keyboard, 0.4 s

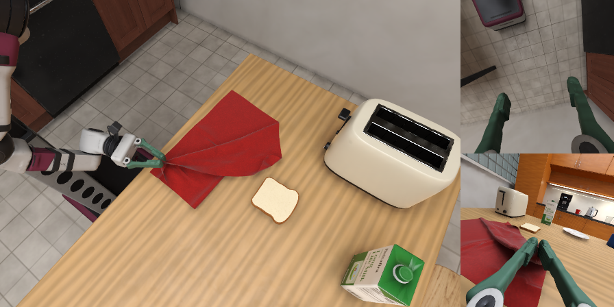R -200 647 306, 95 -3 -32, -32 -1 -95, 2. L -440 543 1057, 0 100 0, -82 0 58, 100. Camera 730, -1 89 45, 100 1 0

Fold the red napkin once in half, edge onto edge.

R> a11 f20 w6 k1 q1 l2 x2
